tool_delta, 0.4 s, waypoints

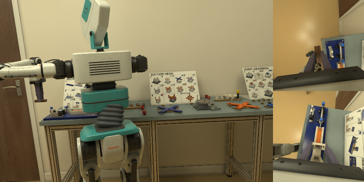R -407 318 1456, -39 92 1, 1 0 100, 50. L -673 266 1308, -1 100 0, 1 0 100, 24. Base. Camera 434, -1 18 98, 100 5 0

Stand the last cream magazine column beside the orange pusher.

R496500506500500500490 L500500500500500500476 B500500500
